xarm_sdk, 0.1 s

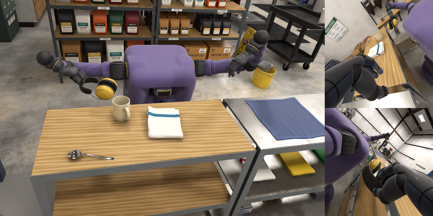R 276 -465 1056, 8 36 -93, 32 87 36, 4, tips 17 32 104, 26 52 108, 7 52 108. L 449 310 1181, 0 0 -100, -35 94 0, 32, tips 17 -16 106, 26 -64 107, 7 -64 107. Camera 1459 -345 1743, -78 22 -59, 22 97 8
right.set_servo_cartesian([275.6, -464.7, 1056.2, 158.6, -2.8, 160.7])
right.set_gripper_position(41)
right.move_thumb(17.0, 32.2, 103.6)
right.move_index(26.3, 51.8, 107.6)
right.move_middle(7.2, 51.9, 107.7)
left.set_servo_cartesian([448.5, 309.6, 1180.8, 179.9, -0.2, -159.6])
left.set_gripper_position(332)
left.move_thumb(16.7, -16.1, 105.5)
left.move_index(26.3, -64.0, 106.6)
left.move_middle(7.2, -64.0, 106.6)

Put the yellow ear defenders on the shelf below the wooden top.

right.set_servo_cartesian([277.7, -468.6, 1003.7, 160.1, -0.8, 163.7])
right.set_gripper_position(0)
right.move_thumb(19.9, 56.7, 92.3)
right.move_index(26.3, 21.9, 86.2)
right.move_middle(7.2, 31.6, 95.1)
left.set_servo_cartesian([448.6, 309.4, 1181.1, 179.9, -0.2, -159.6])
left.set_gripper_position(331)
left.move_thumb(16.9, -16.2, 105.5)
left.move_index(26.3, -64.3, 106.4)
left.move_middle(7.2, -63.6, 106.7)
